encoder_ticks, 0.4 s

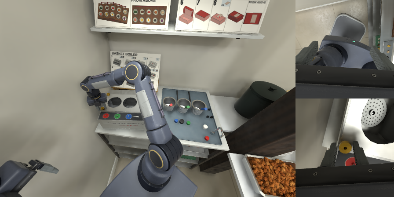R joints 7 49 24 75 -41 68 58, 569 -165 161, 0 0 -100, -49 -87 0, 33. L joints -42 -12 -4 114 -16 91 60, 251 157 381, 0 0 -100, 34 -94 0, 110. Torso joints 595. Base. Head -47 48. Camera 26 -57 767, 45 -49 -74, -73 -68 0
2127,2610,2318,2905,1580,2821,2710,33,1571,1915,2006,3341,1861,3078,2727,110,595,0,0,2048,1514,2595

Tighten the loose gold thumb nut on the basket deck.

2186,2634,2428,2900,1498,2865,2152,33,1571,1915,2006,3339,1861,3080,2728,110,593,0,0,2048,1514,2595
